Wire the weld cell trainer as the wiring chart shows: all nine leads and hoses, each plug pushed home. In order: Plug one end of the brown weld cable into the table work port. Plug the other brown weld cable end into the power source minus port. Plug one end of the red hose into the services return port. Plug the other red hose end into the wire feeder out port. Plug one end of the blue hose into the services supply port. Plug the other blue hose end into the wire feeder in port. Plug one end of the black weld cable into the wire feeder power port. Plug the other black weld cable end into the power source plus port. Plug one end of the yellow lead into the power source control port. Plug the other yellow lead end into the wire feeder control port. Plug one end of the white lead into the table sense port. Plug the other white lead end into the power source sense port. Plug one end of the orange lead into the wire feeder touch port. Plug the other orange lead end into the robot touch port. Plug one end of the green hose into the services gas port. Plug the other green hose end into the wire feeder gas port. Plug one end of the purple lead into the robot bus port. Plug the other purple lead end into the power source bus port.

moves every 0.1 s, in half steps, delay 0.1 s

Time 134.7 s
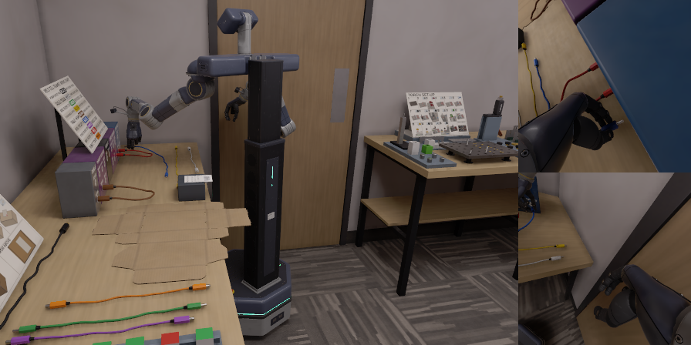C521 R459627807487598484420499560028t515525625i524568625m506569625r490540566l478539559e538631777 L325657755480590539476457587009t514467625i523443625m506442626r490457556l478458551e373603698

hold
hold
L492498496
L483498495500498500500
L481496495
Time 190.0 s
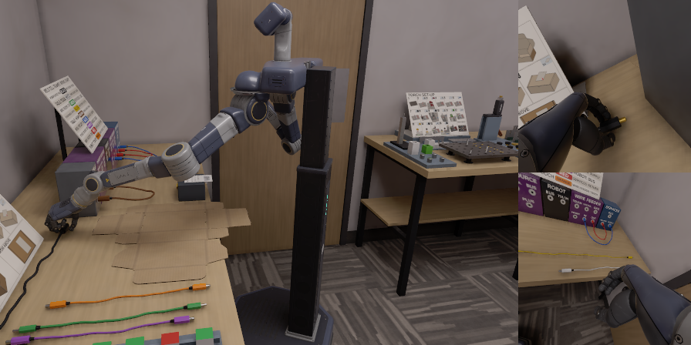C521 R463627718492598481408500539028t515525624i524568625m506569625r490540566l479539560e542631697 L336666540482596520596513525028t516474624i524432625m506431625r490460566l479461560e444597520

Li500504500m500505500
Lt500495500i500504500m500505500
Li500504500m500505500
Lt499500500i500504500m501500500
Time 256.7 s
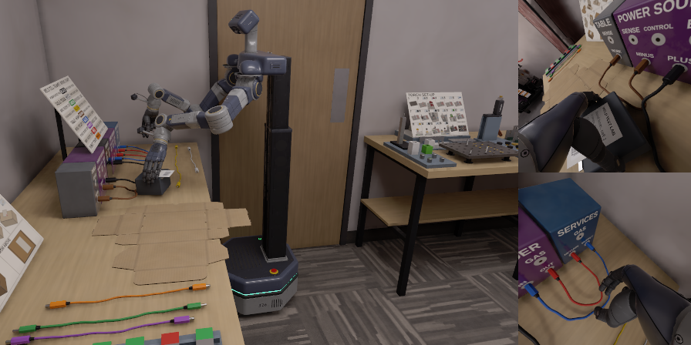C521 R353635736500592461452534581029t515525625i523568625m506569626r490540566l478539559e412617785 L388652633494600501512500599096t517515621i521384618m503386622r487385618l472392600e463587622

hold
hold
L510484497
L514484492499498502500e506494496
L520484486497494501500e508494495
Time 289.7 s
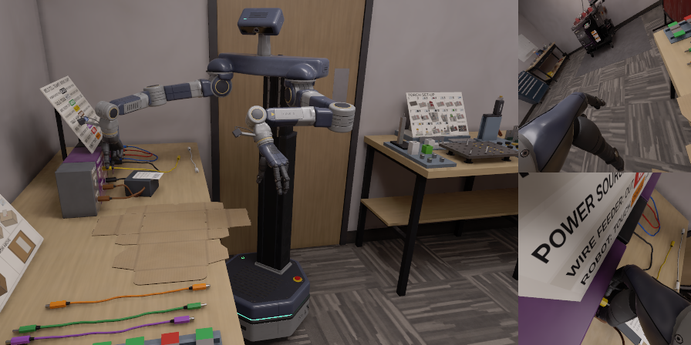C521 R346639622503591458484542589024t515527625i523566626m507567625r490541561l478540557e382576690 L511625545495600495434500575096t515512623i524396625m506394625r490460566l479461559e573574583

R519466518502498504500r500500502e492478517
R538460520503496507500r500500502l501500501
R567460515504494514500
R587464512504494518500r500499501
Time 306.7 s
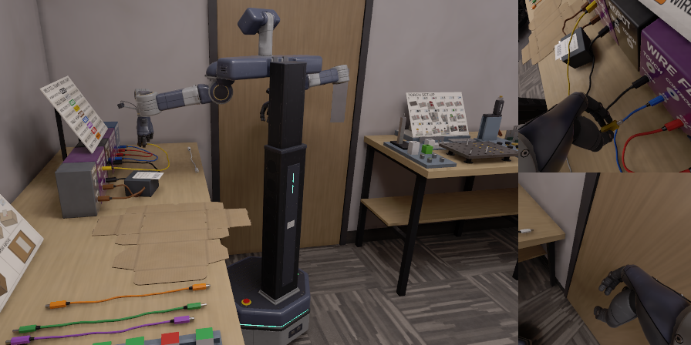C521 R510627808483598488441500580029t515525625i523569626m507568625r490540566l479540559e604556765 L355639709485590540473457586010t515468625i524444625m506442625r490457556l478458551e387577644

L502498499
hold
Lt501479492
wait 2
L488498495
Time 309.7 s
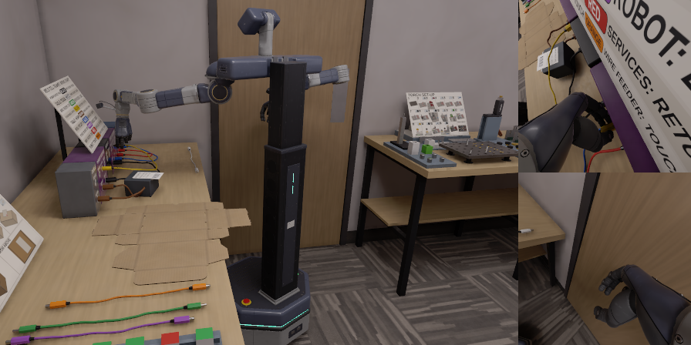C521 R510627808483598488441500580029t515525625i523569626m507568625r490540566l479540559e604556765 L329640703479590538472457586010t514468624i524443625m506442625r490457556l478458551e385576652

L489494499
L486498499i496517493
L485502497i498518492m501514493
L483500496
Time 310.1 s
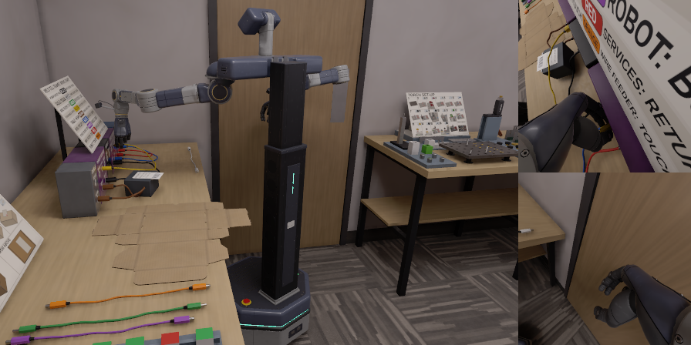C521 R510627808483598488441500580029t515525625i523569626m507568625r490540566l479540559e604556765 L328639704479590538472458586010t514467624i521443626m504442625r490457556l478458551e385576654

L481498493
L478496493
L478496493
Lt505469486i497516493
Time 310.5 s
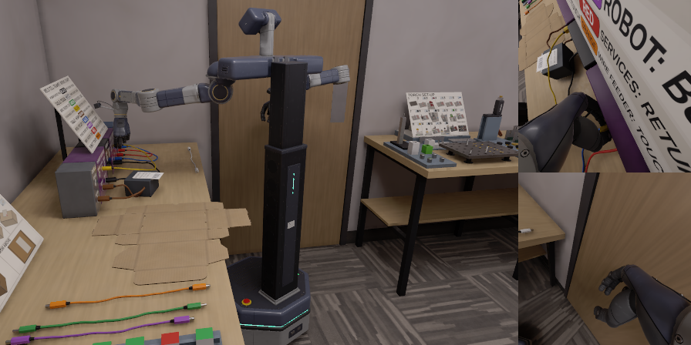C521 R510627808483598488441500580029t515525625i523569626m507568625r490540566l479540559e604556765 L327640703480590538472458586009t513467624i524443625m507442625r490457556l478458551e385576655

L484496500
L483498502
L486500502
L492500499e497492500
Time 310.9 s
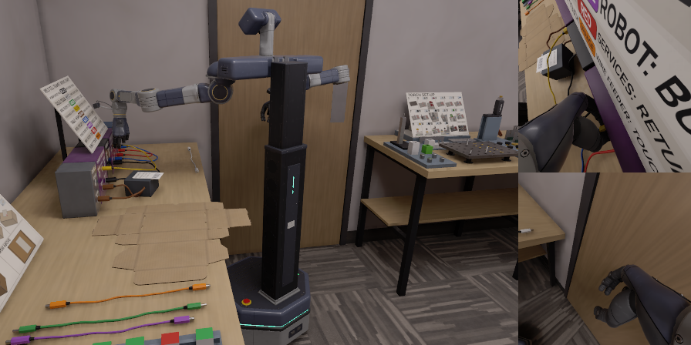C521 R510627808483598488441500580029t515525625i523569626m507568625r490540566l479540559e604556765 L326640703480591537471458586009t512466623i524442626m507441625r490457556l478458551e385576656

L499500498
L499500498
L499498498
hold
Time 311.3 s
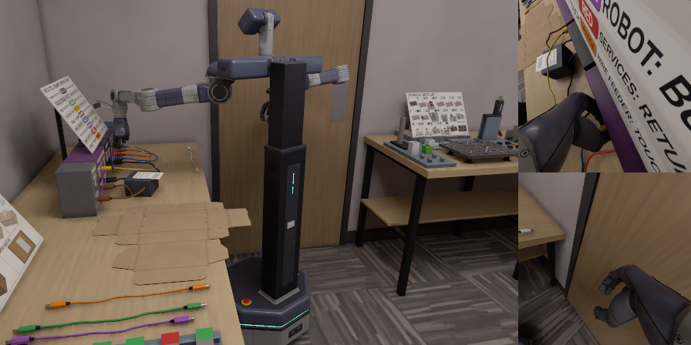C521 R510627808483598488441500580029t515525625i523569626m507568625r490540566l479540559e604556765 L327640703479590538472458586009t513466624i524443626m507441625r490457556l478458551e385575654

hold
L500498500
L504498502t504477491i497512495m498512495
Lt501492498i499504499m499504499
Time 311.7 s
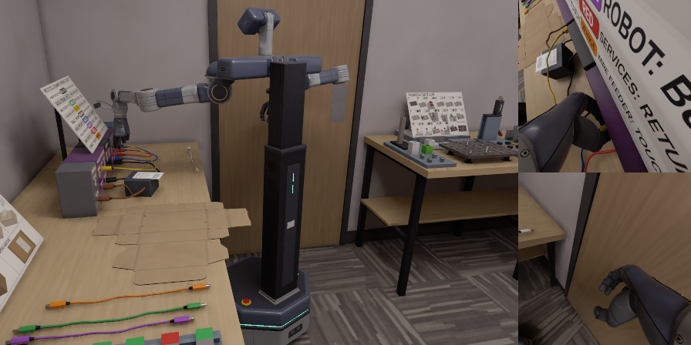C521 R510627808483598488441500580029t515525625i523569626m507568625r490540566l479540559e604556765 L327640703479590538472458586009t513466624i525443626m507441625r490457556l478458551e385575654

Lt499501500i500499500m500499500
Lt500502500i500498500m501498500
Lt500503500i500497500m501497500
Lt500504500i500497500m500496500
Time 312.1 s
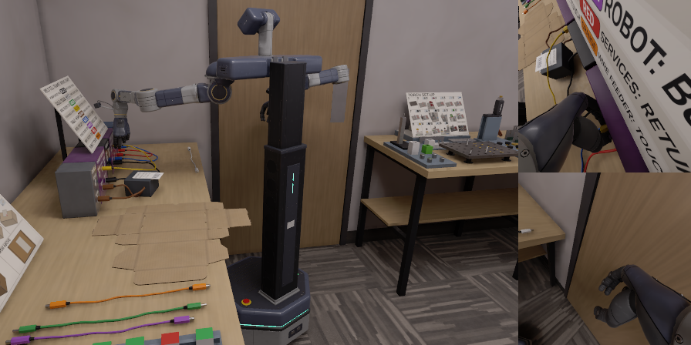C521 R510627808483598488441500580029t515525625i523569626m507568625r490540566l479540559e604556765 L327640703479590538472457586014t513469624i525440626m507439626r490457556l478458551e385575654

Lt501504500i500493499m499495499r500502504l500501504
Li499495499r500501504l500501503
Lm499498500r500502507l501502506
Ll500501503
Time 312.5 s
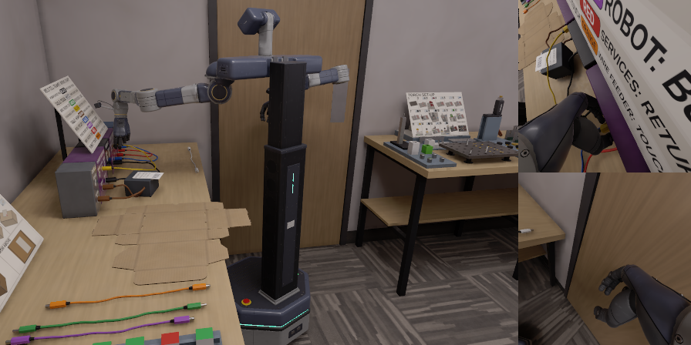C521 R510627808483598488441500580029t515525625i523569626m507568625r490540566l479540559e604556764 L327640703479590538472457586024t514473624i524434625m507434625r490458560l478459554e385575654

Lr500501505l500500503
Lr500500502l500500502
L503496497t501500501r500500502
L505486493
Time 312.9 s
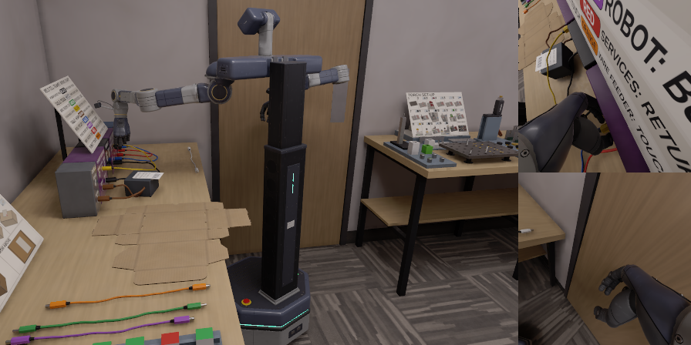C521 R510627808483598488441500580029t515525625i523569626m507568625r490540566l479540559e604556764 L327640703479590538472457586025t514473624i524433625m506433625r490460565l478460558e385575654

L511476491l501500501
L526466493498504501500
L544460499494506502500
L566460512490510506500e501476480
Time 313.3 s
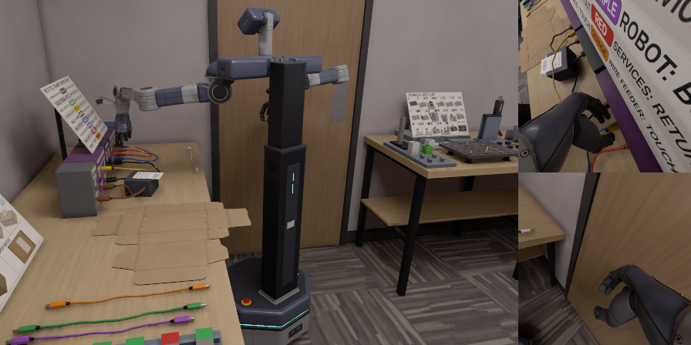C521 R510627808483598488441500580029t515525625i523569626m507568625r490540566l479540559e604556764 L331634702478590537474458587024t515473625i524433625m506433625r490460566l479461559e385573650

L582464527488514510500e501478489
L575472528489514509500e499482498
L555480521492510507500
L533490511494506502500
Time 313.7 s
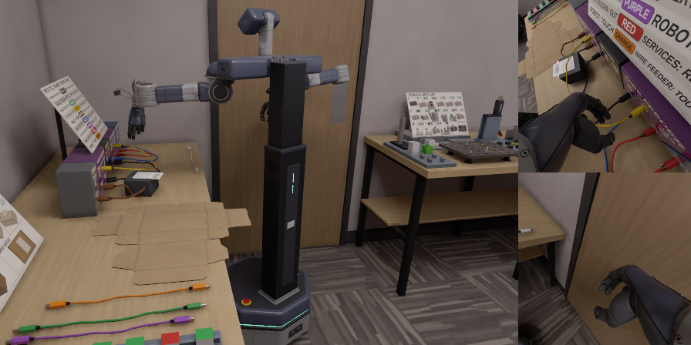C521 R510627808483598488441500580029t515525625i523569626m507568625r490540566l479540559e604556765 L346627707475591532485464592024t515473625i524433625m506433625r490460566l479461559e385569647

L517494504
L508498501
L504498499500500500500
L503500500
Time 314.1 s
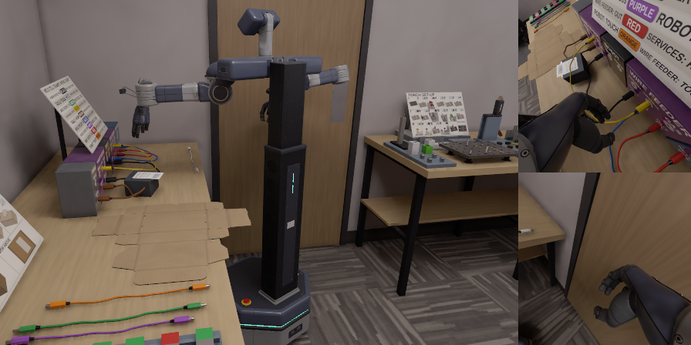C521 R510627808483598488441500580029t515525625i523569626m507568625r490540566l479540559e604556764 L350626708475592531487465593024t515473625i524433625m506433625r490460566l479461559e385568647

hold
hold
hold
B499501501
B495505506
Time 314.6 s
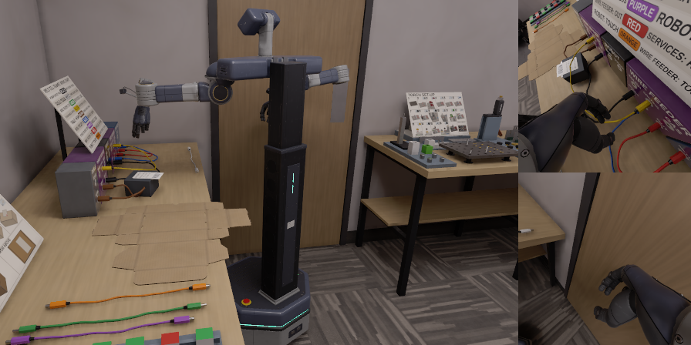C521 R510627808483598488441500580029t515525625i523569626m507568625r490540566l479540559e604556764 L350626708475592530487466593024t515473625i524433625m506433625r490460566l479461559e385568648

B489511514
B482517522
B476523529
B471527536
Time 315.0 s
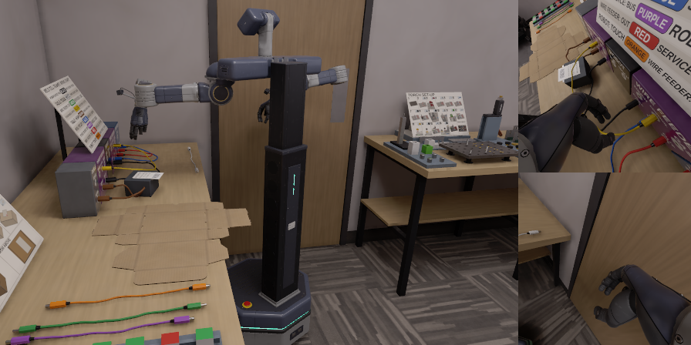C521 R505628803484598487437500578029t515525625i523569626m507568625r490540566l479540559e601556761 L349626697474592529483466593024t515473625i524433625m506433625r490460566l479461559e386568636

B466531541
B462535546
L502498499 B458539551
B454541556
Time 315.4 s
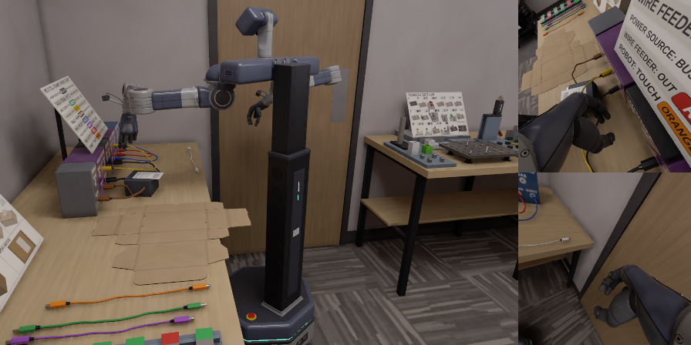C521 R490627780486598485428500570029t515525625i523569626m507568625r490540566l479540559e591556752 L348626656470592526472466590024t515473625i524433625m506433625r490460566l479461559e393568601

B451543559
B450545561
B449546562
B448547562
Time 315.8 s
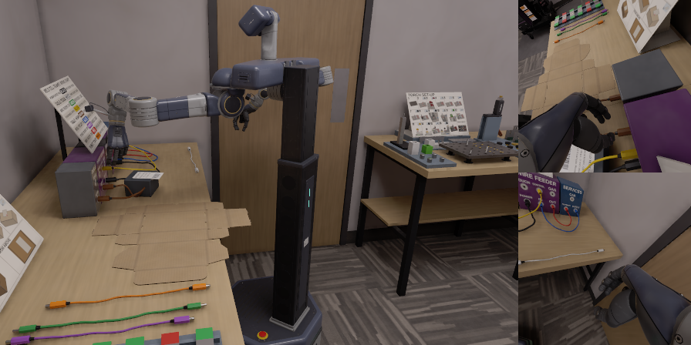C521 R474627746489598483417500556029t515525625i523569626m507568625r490540566l479540559e578556737 L357626598466592520456466583024t515473625i524433625m506433625r490460566l479461559e411568553

B448546562
B450545561
B452543559
B454541555
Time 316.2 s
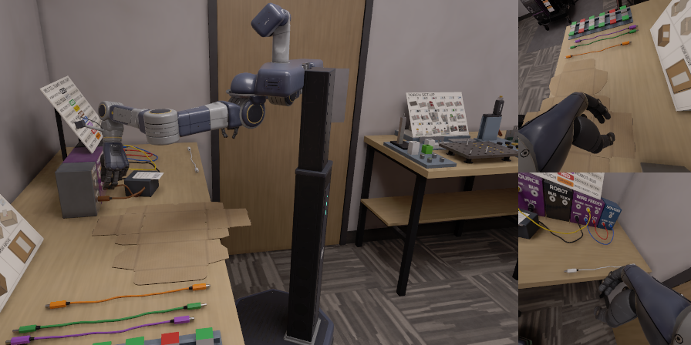C521 R463627707492598481408500539029t515525625i523569626m507568625r490540566l479540559e567556718 L377626540463592514441465573024t515473625i524433625m506433625r490460566l479461559e438568506

B457538551
B462535547
B467531541
B472527535
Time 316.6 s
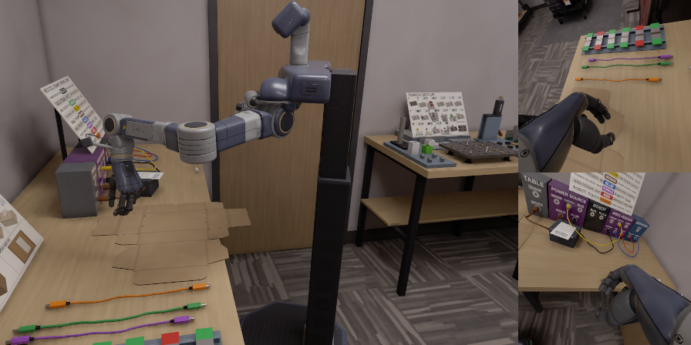C521 R461627674495598480403500524029t515525625i523569626m507568625r490540566l479540559e562556701 L402626495461592508430465563024t515473625i524433625m506433625r490460566l479461559e468568471

B477522529
B483516522
B489511514
B495505506
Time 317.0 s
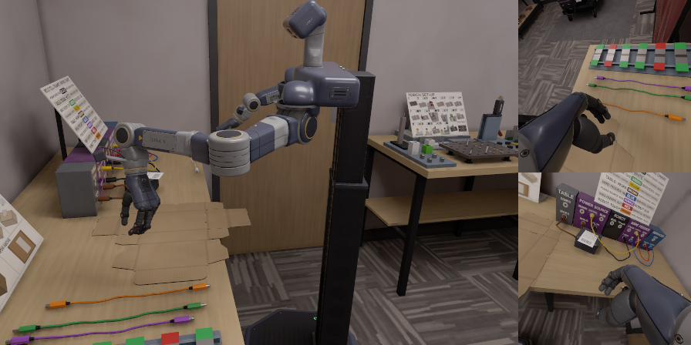C521 R462627654497598480401500515029t515525625i523569626m507568625r490540566l479540559e559556691 L419626471461592504425465556024t515473625i524433625m506433625r490460566l479461559e487568454

hold
hold
hold
hold
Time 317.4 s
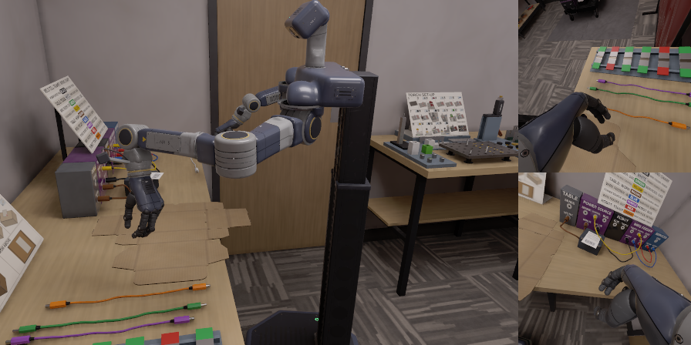C521 R462627653497598479401500514029t515525625i523569626m507568625r490540566l479540559e559556690 L421626469461592504424466556024t515473625i524433625m506433625r490460566l479461559e489568452

hold
hold
hold
hold
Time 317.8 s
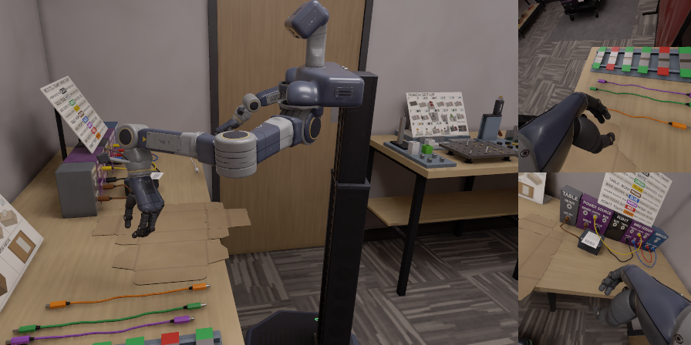C521 R462627653497598480401500514029t515525625i523569626m507568625r490540566l479540559e559556690 L422626469461592504424466556024t515473625i524433625m506433625r490460566l479461559e490568451

hold
R486504521502496500500
R468510545504492502500t500501500i500499500m500499500
R448518568506488502500
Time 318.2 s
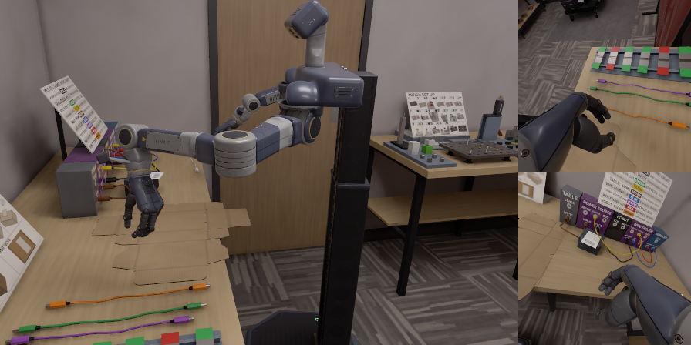C521 R460628655497598480401500513029t515525625i523569626m507568625r490540566l479540559e558556690 L421626469461592503424466556024t515473625i524433625m506433625r490460566l479461559e489568451

R435522583506486502500t500502500i500498500
R428524594508484505500
R427526598510482505500t500502500i500498500m500499500
R430528596510482505500t500501500i500499500e437562507
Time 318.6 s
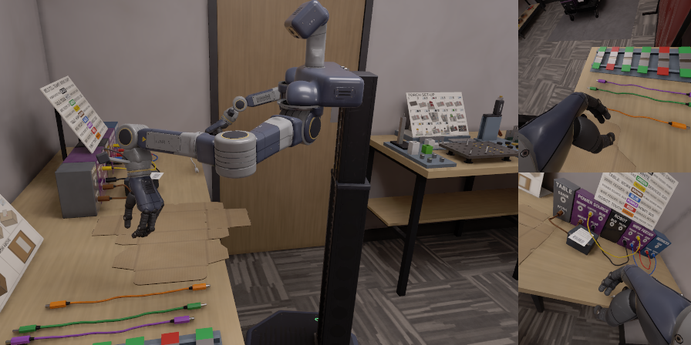C521 R446632672497599484400498502026t515527625i523567626m507568625r490540566l479540559e549564693 L421626469461592503424466556024t515473625i524433625m506433625r490460566l479461559e490568451

R432532593507484507500e432556502
R441540581507488507500e434558496
R450550568508490505500e437558491
R463560553506492502500e441550487
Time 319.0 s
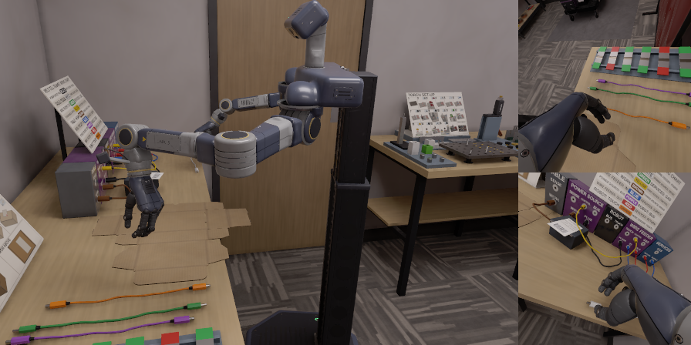C521 R431640692496599488401494490024t515527625i523566626m507567625r490540566l479540559e535577694 L421626469461592503424466556024t515473625i524433625m506433625r490460566l479461559e490568451

R473562540506494502500
R482550527506496502500
R489534517504496502500
R495518510
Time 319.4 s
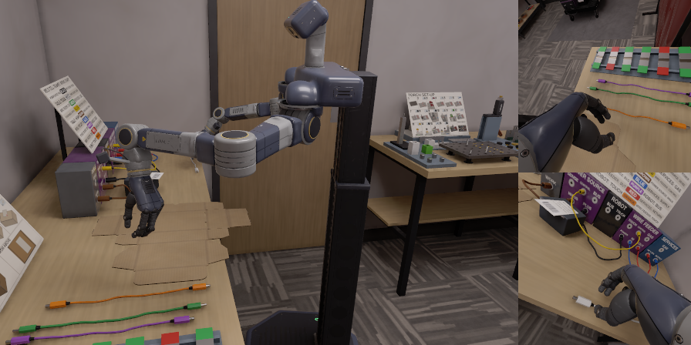C521 R424653702495599491401493484024t515527625i523566626m507567625r490540566l479540559e524588691 L421626469461592503424466556024t515473625i524433625m506433625r490460566l479461559e490568451

R500508504
R502502502
hold
hold
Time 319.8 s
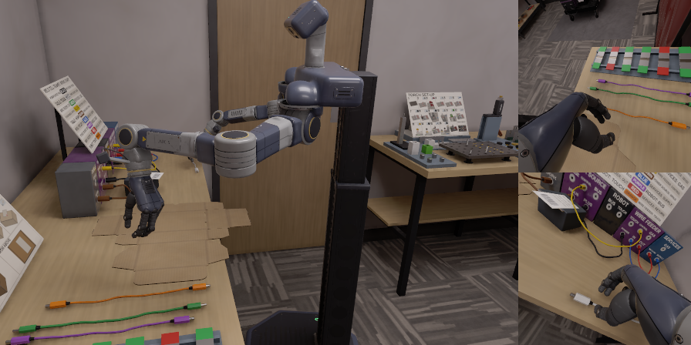C521 R423656703494600492402493483024t515527625i523566626m507567625r490540566l479540559e522590690 L421626469461592503424466556024t515473625i524433625m506433625r490460566l479461559e490568451

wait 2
R503506490
R504514480
R506522476500498502500
R506528476
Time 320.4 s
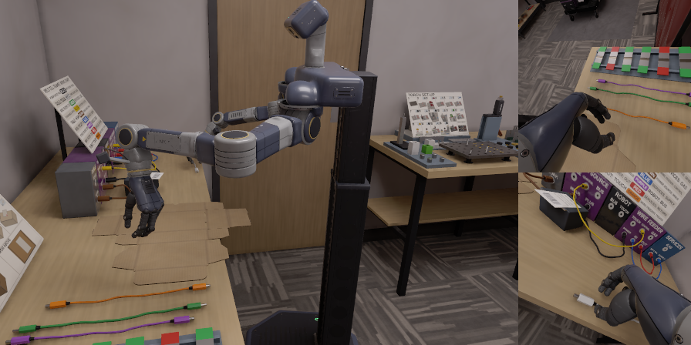C521 R423658701494600492402493483024t515527625i523566626m507567625r490540566l479540559e523591689 L421626469461592503424466556024t515473625i524433625m506433625r490460566l479461559e490568451

R503530484
R503530492
R502524498e490508495
R502518498
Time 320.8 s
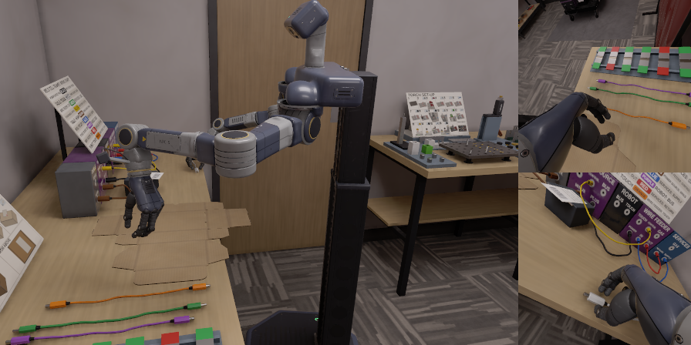C521 R424665698494599492402492482024t515527625i523566626m507567625r490540566l479540559e523595688 L421626469461592503424466556024t515473625i524433625m506433625r490460566l479461559e490568451

R502508500
hold
Rt499500500
Rt499504500i500494500m500495500
Rt499505500
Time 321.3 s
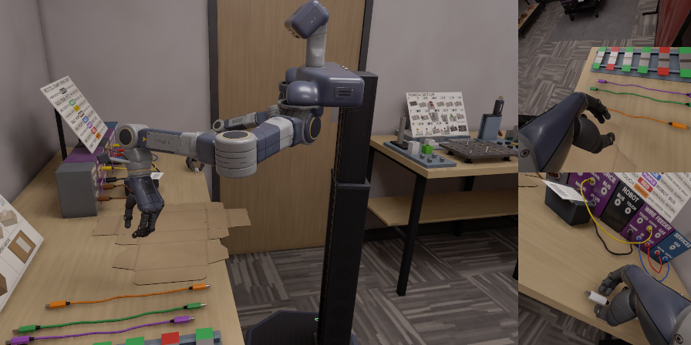C521 R424666698494599492402492482023t516528624i523566626m507567625r490540566l479540559e523595687 L421626469461592504424466556024t515473625i524433625m506433625r490460566l479461559e490568451

Ri500493500m500495500
Rt499506500i500493500m500494500
Rt499506500i500493500
Rt499502499i500498499
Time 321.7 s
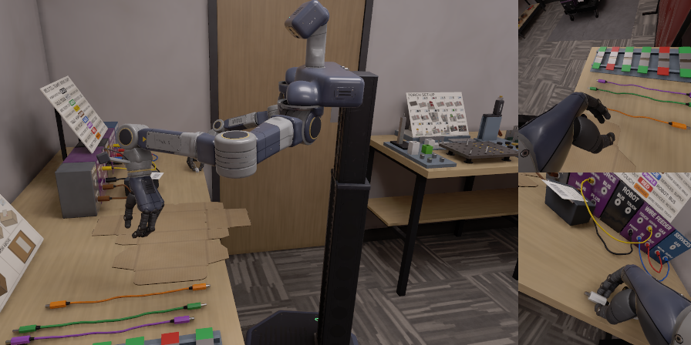C521 R424666698494599492402492482014t516530625i524558626m507560626r490540566l479540559e523595687 L421626469461592504424466556024t515473625i524433625m506433625r490460566l479461559e490568451

Rt500510497i499495498m499497498r500500499
Rt501518494i498492497m499494497r500500497l500500498
Rt502524492i498490496m499492496
Rr500500497l501500497
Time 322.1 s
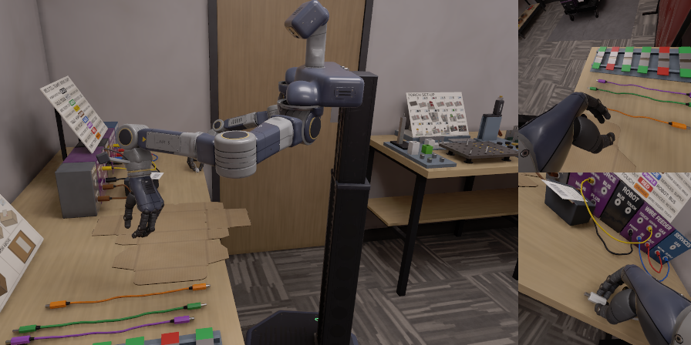C521 R424666698494599492402492482012t516531625i524556626m506558625r490540565l479540559e523595687 L421626469461592504424466556024t515473625i524433625m506433625r490460566l479461559e490568451

Ri498489496m500491496r500500497
Rr500500497l501501498
Rr500500497l500500498
hold
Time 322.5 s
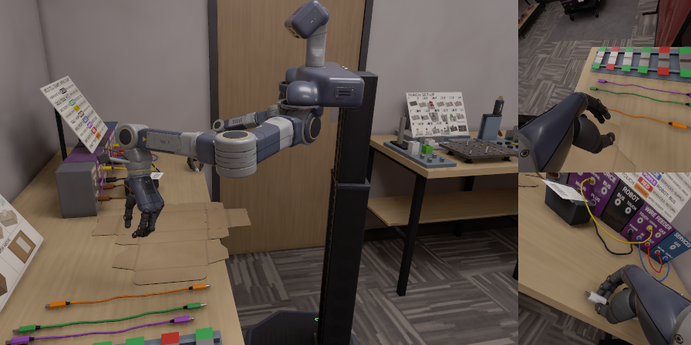C521 R424666698494599492402492482010t516532625i524556626m507558625r490540561l479540555e523595687 L421626469461592504424466556024t515473625i524433625m506433625r490460566l479461559e490568451

Rr500501497l500500498
R502502498
R502492496
R503478490r499501498l500501498
R506464476
